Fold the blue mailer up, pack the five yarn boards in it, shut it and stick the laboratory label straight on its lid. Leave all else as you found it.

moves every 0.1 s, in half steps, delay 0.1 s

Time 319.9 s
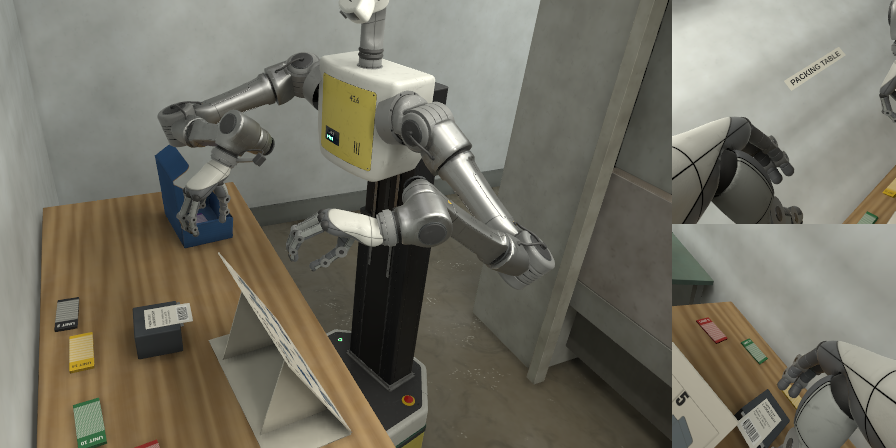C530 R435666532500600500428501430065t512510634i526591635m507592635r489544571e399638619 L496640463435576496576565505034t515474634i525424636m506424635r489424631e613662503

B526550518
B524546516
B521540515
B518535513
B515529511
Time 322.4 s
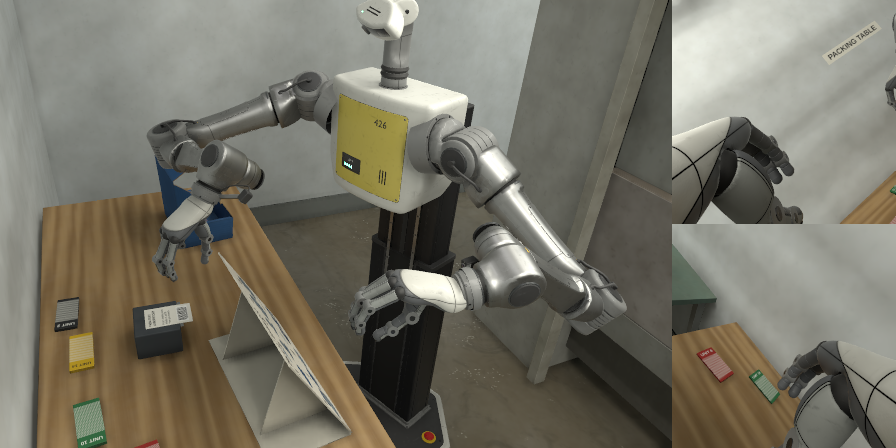C530 R429669496500600500427500431065t512510634i526591635m507592635r489544571e401638589 L521640420435576490575565512034t515474634i525424636m506424635r489424631e633662470

R421518548500512500500e490498570
R421520548499510502500e490498568
R421520548499510502500e493496567
R423520548500510500500e495496565
R423518548500510500500e498494562
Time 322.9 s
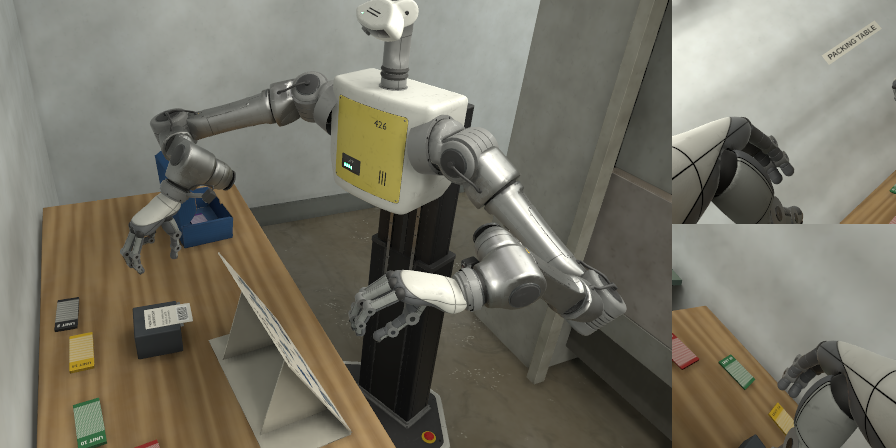C530 R408674508500600500421500438065t512510634i526591635m507592635r489544571e398637608 L521640420435576490575565512034t515474634i525424636m506424635r489424631e633662470

R421526550499510502500e501496561
R416528550499510502500e501494559
R416530550498510501500
R416532550498510499500
R420536551500510500500
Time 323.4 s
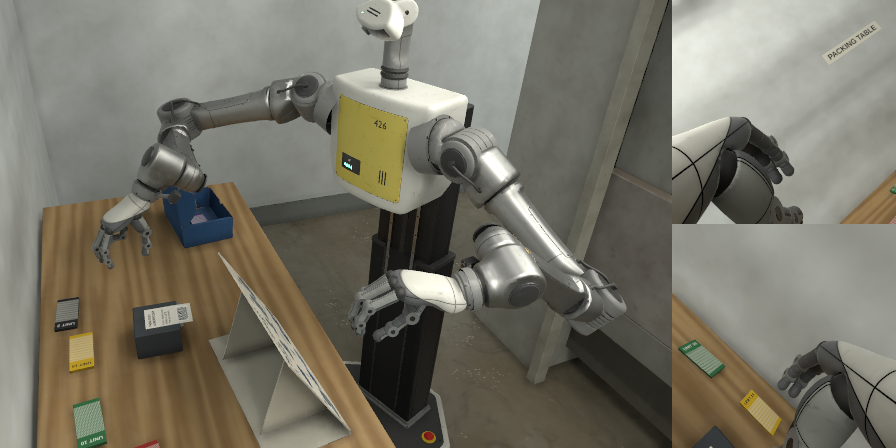C530 R387681520500600500416500446065t512510634i526591635m507592635r489544571e398635624 L521640420435576490575565512034t515474634i525424636m506424635r489424631e633662470

R422542552499510502500
R422544552499508502500
R424546553499508502500e508502529
R425548549499510502500e506504523
R426550545499510502500
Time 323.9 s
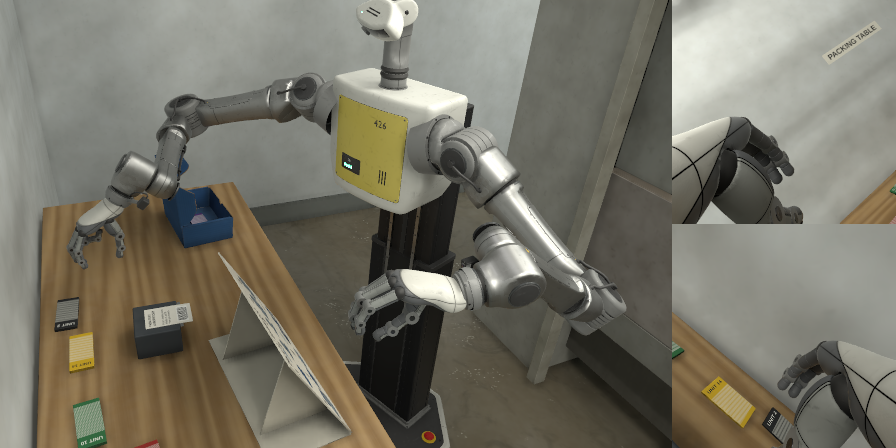C530 R366692534500600500412500452065t512510634i526591635m507592635r489544571e401636635 L521640420435576490575565512034t515474634i525424636m506424635r489424631e633662470

R429552542499510502500
R432552538499510502500
R438556532499510502500
R444560527499510502500
R449560518499510502500
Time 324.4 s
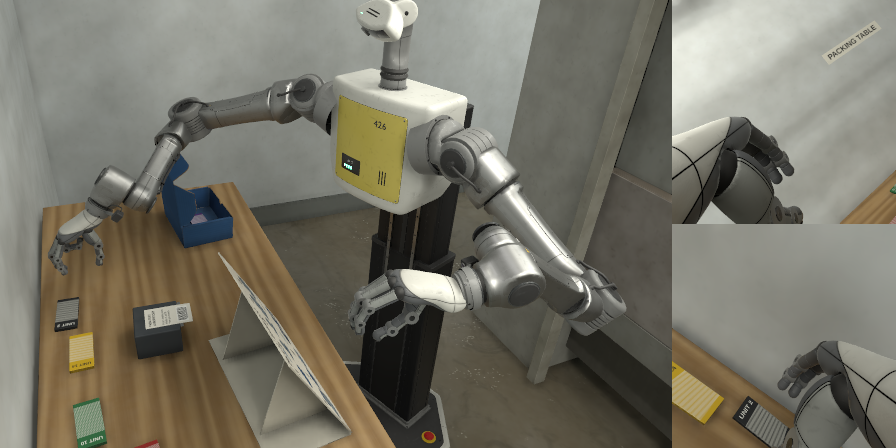C530 R347707544500600500408500461065t512510634i526591635m507592635r489544571e402640637 L521640421435576490575565512034t515474634i525424636m506424635r489424631e633662470

R455560512498508501500
R460566507499506502500e507534462
R465576506
R470580502
R480578498
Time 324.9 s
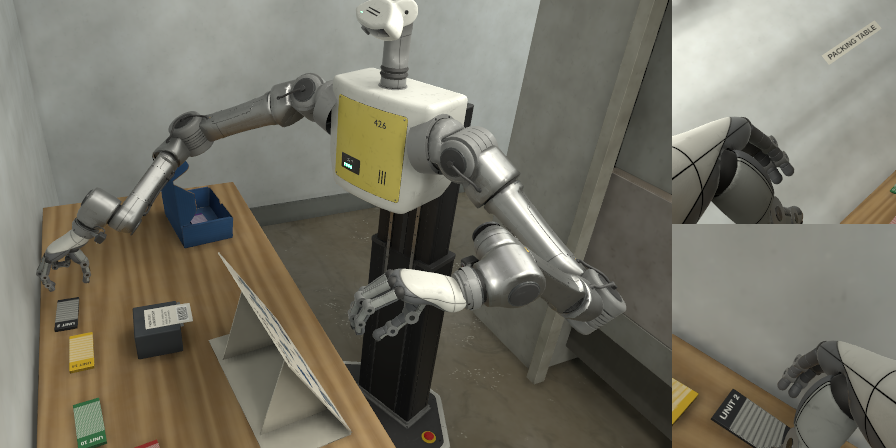C530 R335724547500600500406500466065t512510634i526591635m507592635r489544571e404649629 L521640421436576490575565512034t515474634i525424636m506424635r489424631e633662470

R487562494
R493544496
R499522498
hold
hold
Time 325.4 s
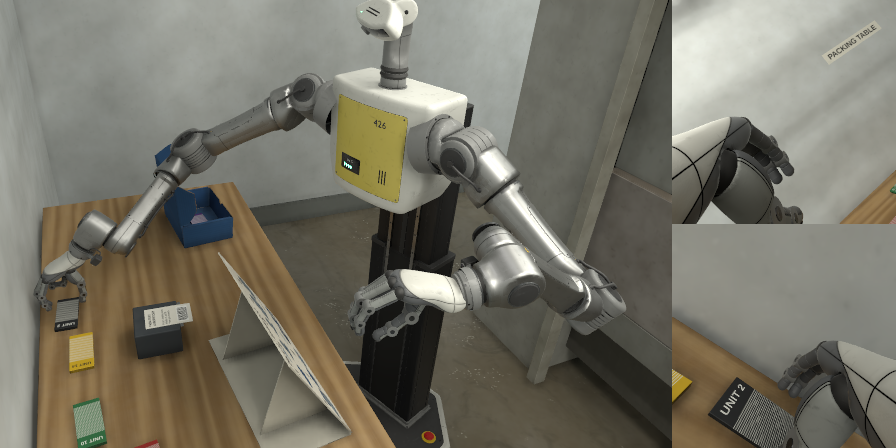C530 R331739547500600500406500466065t512510634i526591635m507592635r489544571e407657621 L521640420436576490575565512034t515474634i525424636m506424635r489424631e633662470

hold
hold
hold
R502498499
hold
hold
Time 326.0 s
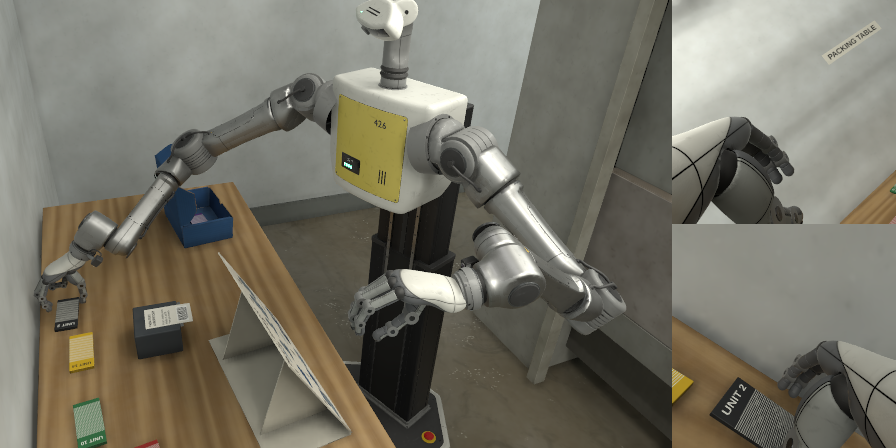C530 R331739547499600500406499466065t512510634i526591635m507592635r489544571e407658621 L521640420435576490575565512034t515474634i525424636m506424635r489424631e633662470

hold
R502502501
R501506502498500499500
R501510502
R501514502
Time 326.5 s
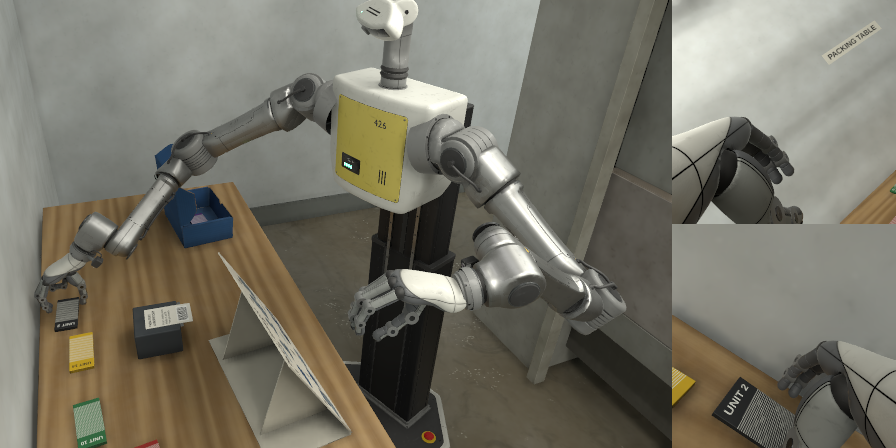C530 R331740546499600500406499466065t512510634i526591635m507592635r489544571e407658621 L521640420435576490575565512034t515474634i525424636m506424635r489424631e633662470

R502516501
R502518499
R502516501
R501514502
R501510502
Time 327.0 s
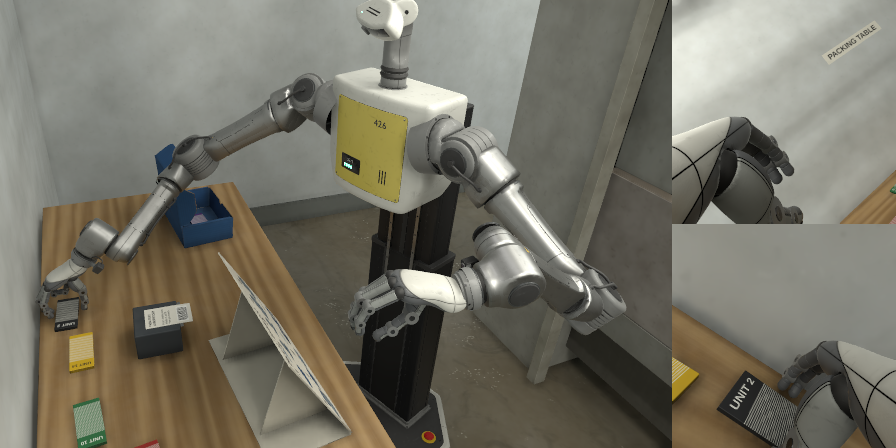C530 R331744546499600500406499466065t512510634i526591635m507592635r489544571e409661618 L521640420435576490575565512034t515474634i525424636m506424635r489424631e633662470

R502506501
hold
hold
hold
R500502500
hold
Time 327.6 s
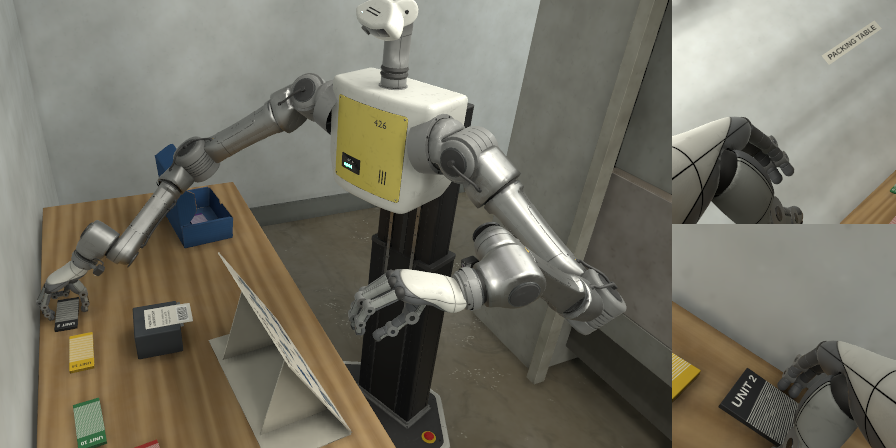C530 R331746546499600500406499466065t512510634i526591635m507591635r489544571e409662617 L521640421435576490575565512034t515474634i525424636m506424635r489424631e633662470

R501502502
hold
Rt500501500
Rt500502500i500498500m500499500
Rt501505500i500494500m500495500
Rt501509500i500491500m500492500
Rt502512500i500490500m500489500
Rt502512500i500495500m500495500
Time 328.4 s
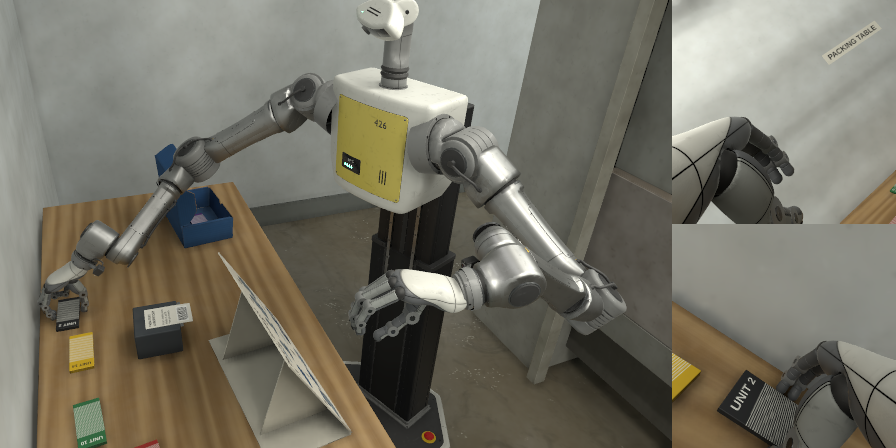C530 R331746546499600500406499466056t512513634i526584635m507585635r489544571e409662617 L521640420435576490575565512034t515474634i525424636m506424635r489424631e633662470

Rt500499500i500501500m500496500
Rt500504500i500498500m500499500
Rt500509499i499495499m500497499r500500497
Rt501514498i499493499m500495499
Rt501514498i499495499r500500497
Rt501515498i500493499m500494499r500500497
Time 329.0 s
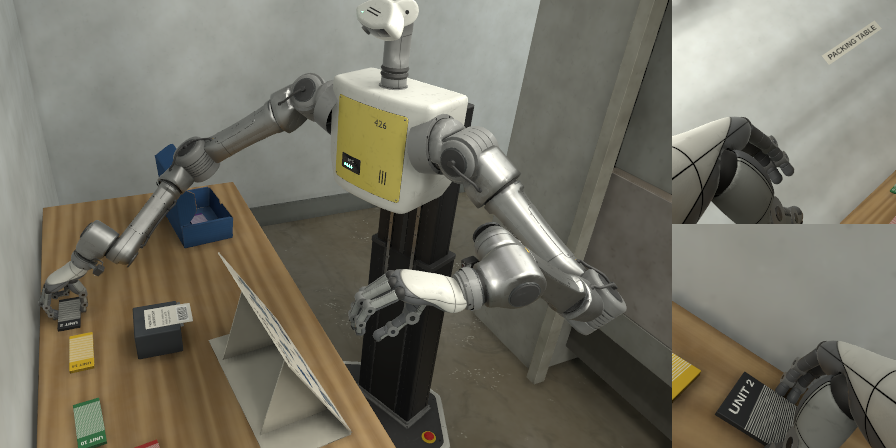C530 R331746546500600500406500466051t513514634i525581635m507582635r489544568e409662617 L521640420435576490575565512034t515474634i525424636m506424635r489424631e633662470

Rt501514499r500500497
R501498502t501514499r500500497
R501492502t501514499m500494499r500501497
R501488504t501514498r500501497
R501482504t501514498r500501497
